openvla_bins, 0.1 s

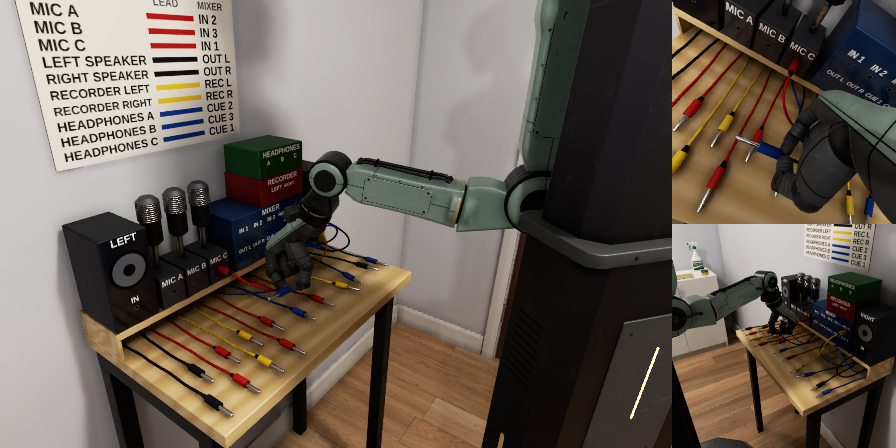R -89 138 870, 10 99 14, -74 -2 67, 0, tips 22 46 128, 26 65 130, 8 53 76, -14 51 68. Base. Camera 539, 2 -92 -39

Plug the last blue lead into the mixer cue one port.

128 123 133 120 153 140 0 128 128 128 128 128 128 128 128 128 128 128 128 128 128 128
